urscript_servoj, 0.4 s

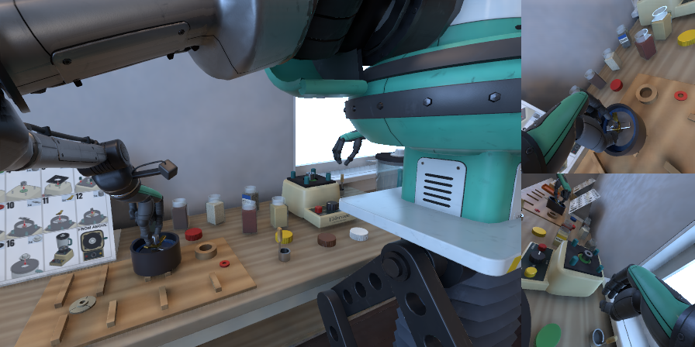R joints -61 139 14 77 -148 -45 -119, 539 -271 150, 12 24 -96, 42 87 26, 10, tips 15 35 124, 21 59 125, 4 60 125, -12 60 122, -27 62 109. L joints -45 65 28 114 76 -42 -19, 365 401 81, 0 1 -100, -91 41 0, 14, tips 15 -26 124, 15 -67 125, 7 -44 74, -10 -40 66, -21 -39 59. Torso joints 337. Base. Camera -214 372 343, 90 -36 -24, -38 -92 -3
servoj([-1.0657, 2.4311, 0.2456, 1.3509, -2.5833, -0.7893, -2.0816]) # right
rq_move(230) # right
set_thumb([0.015, 0.035, 0.124]) # right
set_index([0.021, 0.059, 0.125]) # right
set_middle([0.004, 0.060, 0.125]) # right
set_ring([-0.012, 0.060, 0.122]) # right
set_little([-0.027, 0.062, 0.109]) # right
servoj([-0.7906, 1.1307, 0.4963, 1.9956, 1.3335, -0.7323, -0.3320]) # left
rq_move(217) # left
set_thumb([0.015, -0.026, 0.124]) # left
set_index([0.015, -0.067, 0.125]) # left
set_middle([0.007, -0.044, 0.074]) # left
set_ring([-0.010, -0.040, 0.066]) # left
set_little([-0.021, -0.039, 0.059]) # left
set_torso([0.337])
set_base([0.000, 0.000, 0.0000])

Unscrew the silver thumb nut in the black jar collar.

rq_move(229) # right
set_middle([0.004, 0.059, 0.125]) # right
set_little([-0.027, 0.061, 0.109]) # right
servoj([-0.7877, 1.1321, 0.4918, 1.9969, 1.3289, -0.7310, -0.3258]) # left
rq_move(239) # left
set_thumb([0.015, -0.031, 0.124]) # left
set_index([0.015, -0.061, 0.125]) # left
set_base([0.000, 0.000, -0.0003])
